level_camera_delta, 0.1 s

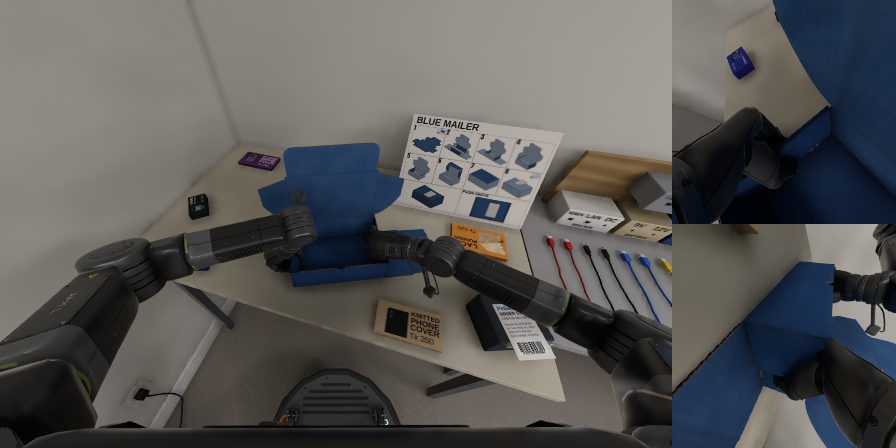R 118 570 416, -10 57 81, -99 2 -14, 0, tips 16 37 125, 26 49 125, 4 50 124, -13 48 122, -27 48 109. L -131 585 369, 25 95 17, 97 -24 -9, 12, tips 17 -22 123, 19 -50 125, 3 -48 125, -13 -47 121, -27 -49 109. Base. Head 0 49. Camera 1410, 0 76 65, 100 0 0

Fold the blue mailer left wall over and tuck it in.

R501507500503499501500t502527489i493486493m501495497r501496498l501499500 L501503500507501499488t499492499i500512495m502507496r500499500l500499500 B500500500 E500500
